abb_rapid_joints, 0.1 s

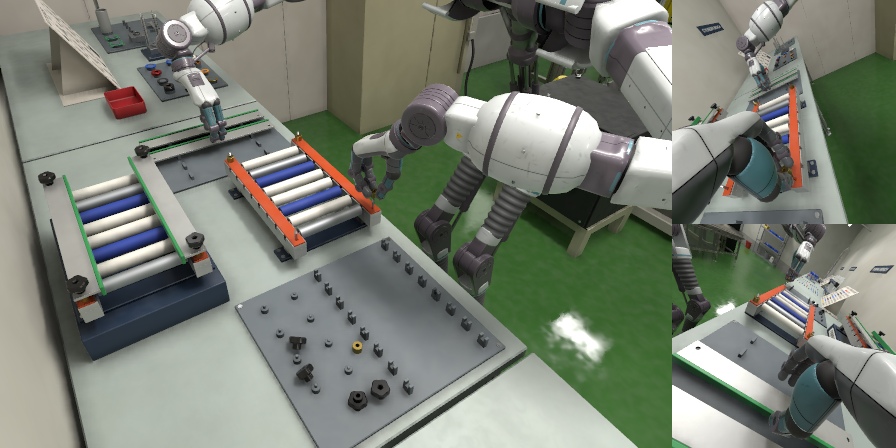R joints 94 62 -82 79 122 -72 -84, 707 -408 54, 0 2 -100, -1 100 2, 53, tips 21 22 153, 34 94 155, 9 95 155. L joints 89 64 -76 129 82 -54 -8, 532 133 119, 0 0 -100, -35 94 0, 5, tips 20 -44 153, 33 -70 154, 8 -69 154. Torso joints 484. Base. Camera 1034 774 723, -40 -64 -66, -85 53 0
T_ROB_R: MoveAbsJ [93.7,62.1,-81.8,78.5,121.8,-72.2,-83.6], vmax, fine, tool0;
T_ROB_R: g_MoveTo 52.5;
T_ROB_R: Set_thumb [21.3,21.6,153.5];
T_ROB_R: Set_index [34.0,94.0,155.0];
T_ROB_R: Set_middle [9.2,94.9,154.6];
T_ROB_L: MoveAbsJ [88.7,64.1,-75.6,128.8,82.3,-54.3,-7.8], vmax, fine, tool0;
T_ROB_L: g_MoveTo 5.2;
T_ROB_L: Set_thumb [20.4,-43.9,152.6];
T_ROB_L: Set_index [33.4,-70.5,154.0];
T_ROB_L: Set_middle [8.5,-68.6,154.0];
Set_torso [483.7];
Set_base [0.0,0.0,0.0];

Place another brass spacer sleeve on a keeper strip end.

T_ROB_R: MoveAbsJ [93.7,62.0,-81.8,78.5,121.8,-72.2,-83.6], vmax, fine, tool0;
T_ROB_R: g_MoveTo 53.1;
T_ROB_R: Set_thumb [21.5,21.5,153.4];
T_ROB_R: Set_index [34.0,94.1,155.0];
T_ROB_R: Set_middle [9.0,94.5,154.5];
T_ROB_L: MoveAbsJ [88.7,64.1,-75.6,128.7,82.3,-54.3,-7.8], vmax, fine, tool0;
T_ROB_L: g_MoveTo 0.0;
T_ROB_L: Set_thumb [20.7,-58.9,147.6];
T_ROB_L: Set_index [31.8,-62.7,151.2];
T_ROB_L: Set_middle [8.3,-61.3,150.4];
Set_base [-0.2,0.0,0.0];
